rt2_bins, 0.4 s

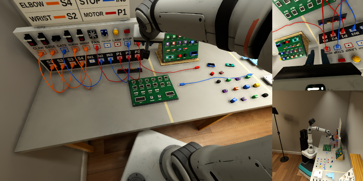R 445 295 198, 60 19 -78, -29 96 0, 22. Base. Head 21 56. Camera -10 175 498, 52 20 -83, 36 -93 0

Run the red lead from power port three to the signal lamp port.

0 157 58 122 129 128 69 204 128 128 128 128 128
